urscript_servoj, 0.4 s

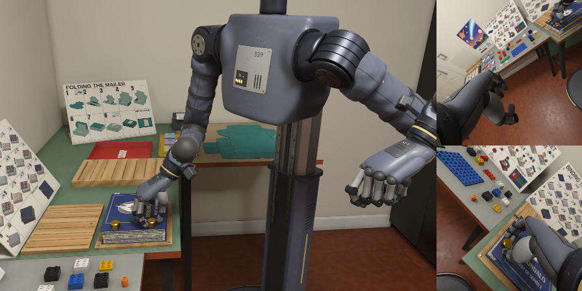R joints -2 19 -45 119 -22 -88 64, 376 -106 71, 0 0 -100, 95 -31 0, 23, tips 14 28 124, 24 67 125, 5 65 125, -10 42 56, -22 42 51. L joints -47 34 73 135 93 -90 -33, 230 435 303, 0 0 -100, -88 48 0, 22, tips 16 -21 107, 17 -73 108, 6 -44 74, -10 -40 66, -21 -39 60. Torso joints 810. Base. Camera 823 685 631, -61 -71 -35, -76 65 2
servoj([-0.0416, 0.3294, -0.7834, 2.0758, -0.3829, -1.5355, 1.1195]) # right
rq_move(193) # right
set_thumb([0.014, 0.028, 0.124]) # right
set_index([0.024, 0.067, 0.125]) # right
set_middle([0.005, 0.065, 0.125]) # right
set_ring([-0.010, 0.042, 0.056]) # right
set_little([-0.022, 0.042, 0.051]) # right
servoj([-0.8173, 0.5974, 1.2747, 2.3509, 1.6171, -1.5759, -0.5802]) # left
rq_move(196) # left
set_thumb([0.016, -0.021, 0.107]) # left
set_index([0.017, -0.073, 0.108]) # left
set_middle([0.006, -0.044, 0.074]) # left
set_ring([-0.010, -0.040, 0.066]) # left
set_little([-0.021, -0.039, 0.060]) # left
set_torso([0.810])
set_base([0.000, 0.000, 0.0000])

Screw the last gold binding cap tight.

servoj([0.1056, 0.6738, -0.8759, 2.1207, 0.1258, -1.0892, 0.6470]) # right
rq_move(161) # right
set_thumb([0.015, 0.021, 0.124]) # right
set_index([0.024, 0.072, 0.125]) # right
set_middle([0.006, 0.072, 0.125]) # right
set_ring([-0.010, 0.041, 0.064]) # right
set_little([-0.021, 0.040, 0.056]) # right
servoj([-0.8170, 0.5985, 1.2746, 2.3476, 1.6178, -1.5761, -0.5818]) # left
rq_move(197) # left
set_ring([-0.010, -0.040, 0.065]) # left
set_base([0.000, 0.000, -0.0002])
